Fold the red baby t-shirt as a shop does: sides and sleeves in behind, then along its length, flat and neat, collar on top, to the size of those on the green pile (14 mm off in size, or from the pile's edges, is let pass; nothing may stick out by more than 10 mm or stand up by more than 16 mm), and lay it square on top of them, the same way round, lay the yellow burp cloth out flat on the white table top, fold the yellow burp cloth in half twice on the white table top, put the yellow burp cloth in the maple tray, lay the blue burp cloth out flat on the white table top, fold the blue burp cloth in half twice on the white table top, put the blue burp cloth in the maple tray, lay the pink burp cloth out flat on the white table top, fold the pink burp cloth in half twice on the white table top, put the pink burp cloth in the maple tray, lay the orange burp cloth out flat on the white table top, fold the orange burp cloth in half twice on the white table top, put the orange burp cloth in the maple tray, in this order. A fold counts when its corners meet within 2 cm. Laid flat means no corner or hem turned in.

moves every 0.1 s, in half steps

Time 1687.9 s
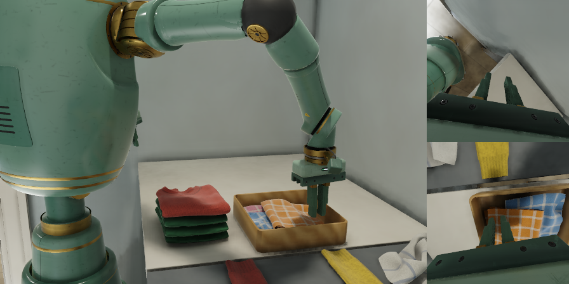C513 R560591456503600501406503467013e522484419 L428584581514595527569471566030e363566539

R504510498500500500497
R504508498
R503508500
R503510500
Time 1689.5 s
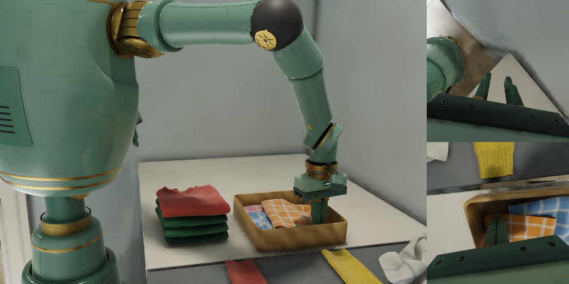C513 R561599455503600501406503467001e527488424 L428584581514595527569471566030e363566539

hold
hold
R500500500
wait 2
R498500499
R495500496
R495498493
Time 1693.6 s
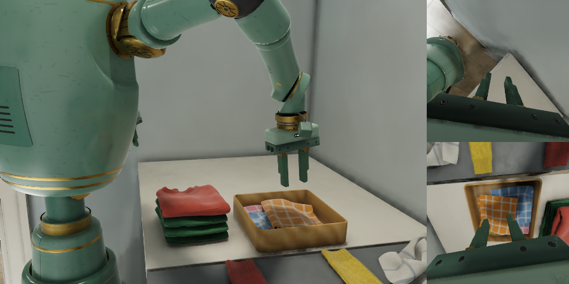C513 R546572458510599502407511465038e509475408 L428584580514595527569471566030e363566539

R502450488498494506500
R503446484498492506509
R506446481498492506500
R508446478499494504507
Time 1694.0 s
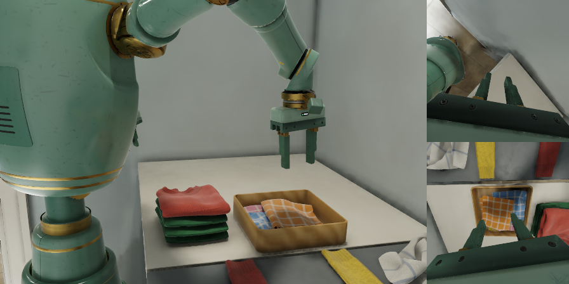C513 R547559454506600501409506459062e503470405 L428584581514595527569471566030e363566539

R512450473499494504500e476486488
R515452470499494504508e479490490
R516454469499494504500e482488493
R516458466499494504506e483488496
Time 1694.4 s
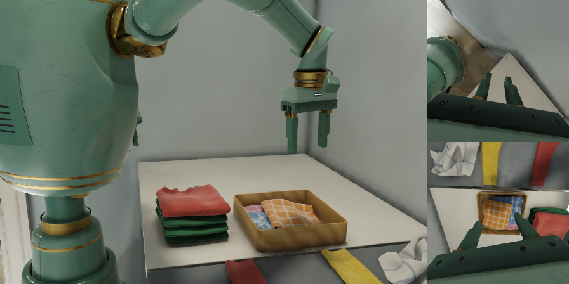C513 R551548447503600501411503455076e499467403 L428584581514595527569471566030e362565539

R517462465497494503500e485490496
R517468465497494503504
R516474466500496503500
R513478472500498503500
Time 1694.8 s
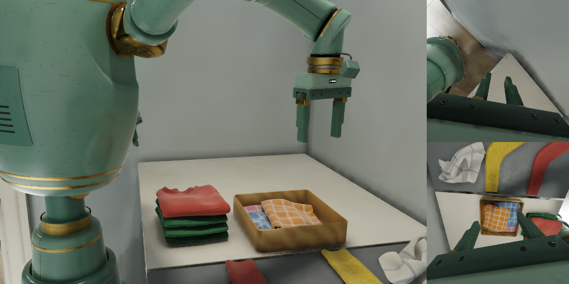C513 R554542439500600500413500451080e496465403 L428584580514595527569471566030e362565539

R507486482499498502500
hold
hold
hold
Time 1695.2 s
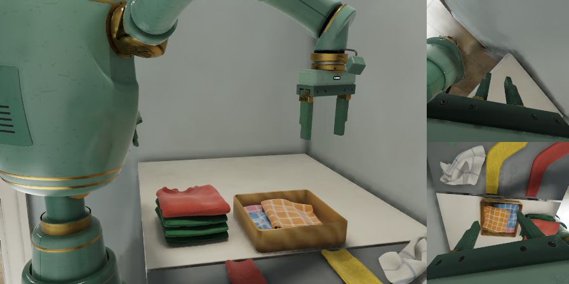C513 R555541438500600500413500451080e495465403 L428584581514595527569471566030e362565539

hold
R500500500
hold
hold
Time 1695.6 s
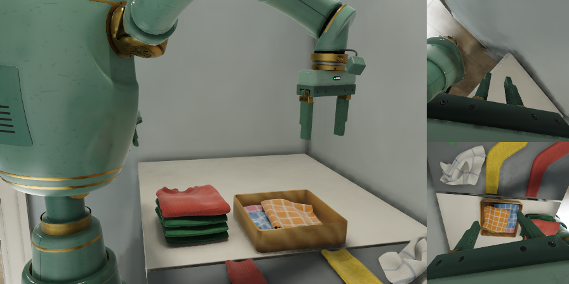C513 R555541438500600500413500451080e496465403 L428584581514595527569471566030e362565539

hold
hold
hold
hold
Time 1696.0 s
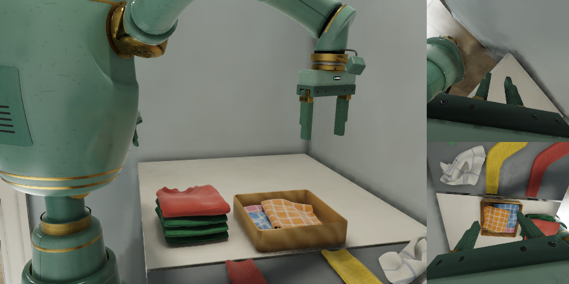C513 R555541438500600500413500451080e496465403 L428584581514595527569471566030e362565539

done
